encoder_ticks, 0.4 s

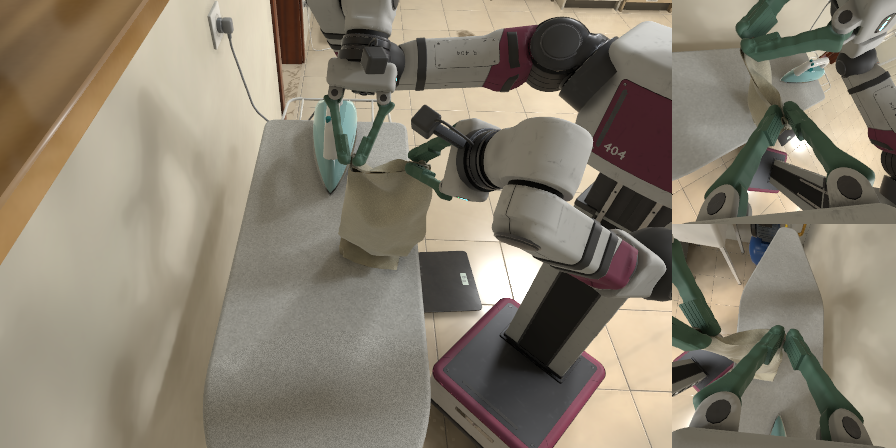R joints 57 59 88 -102 106 -9, 507 -261 1225, 49 36 -79, 59 -81 0, 2. L joints 81 -8 54 -118 97 8, 447 -194 1221, -15 -77 -61, -66 -38 64, 2. Torso joints 790. Camera 858 88 1642, -45 -49 -75, -74 68 0
2700,2717,3053,891,3251,1951,2,2969,1957,2668,701,3155,2139,2,790

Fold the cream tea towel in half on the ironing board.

2675,2603,3041,770,3220,1925,0,2898,1980,2720,606,3166,2041,0,790
